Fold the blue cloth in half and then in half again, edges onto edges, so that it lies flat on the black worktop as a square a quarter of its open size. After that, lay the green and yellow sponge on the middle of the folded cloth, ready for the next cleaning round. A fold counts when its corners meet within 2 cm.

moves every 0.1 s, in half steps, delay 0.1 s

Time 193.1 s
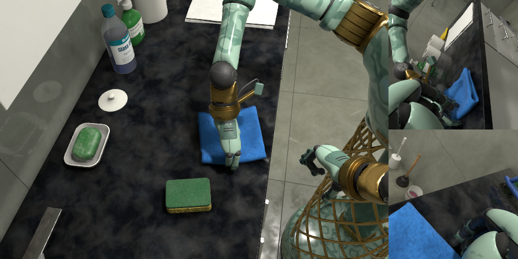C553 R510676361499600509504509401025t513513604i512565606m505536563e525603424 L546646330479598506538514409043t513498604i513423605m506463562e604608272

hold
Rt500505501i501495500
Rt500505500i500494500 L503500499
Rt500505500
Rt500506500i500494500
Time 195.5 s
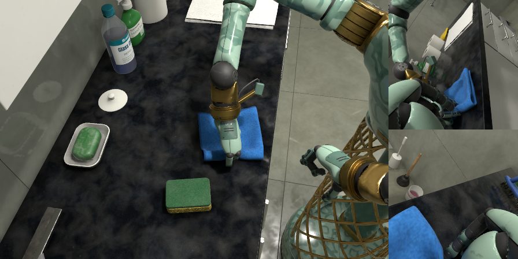C553 R510676361499599510504510401010t513515605i515539604m505536562e525603424 L546646330479598506538514409043t513498604i513423605m506463562e604608272

R503492499i501493497m500500497
R503480502t501514497i502492496m500500497
R504468505
R505462507t501511498m500500497
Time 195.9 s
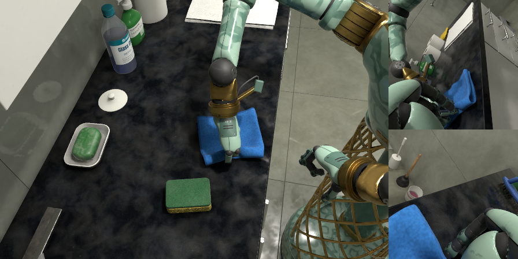C553 R510673361499600510504510401003t513522604i518538604m505537558e525602424 L545646330479598506538514409043t513498604i513423605m506463562e604608272

R507466509i497493497
R507472509m500500497
R504484505
Rt502512497i500490495m500500498
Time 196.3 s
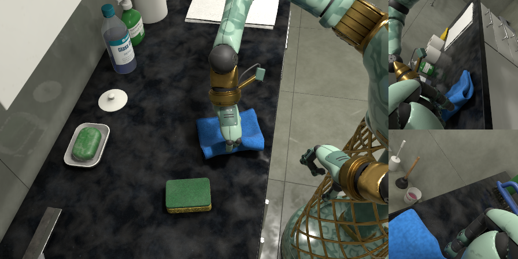C553 R510666363499600509504509401002t511523604i515538604m505537555e528601428 L546646330479598506538514409043t513498604i513423605m506463562e604608272

Rm500501498
hold
hold
hold
R503480506
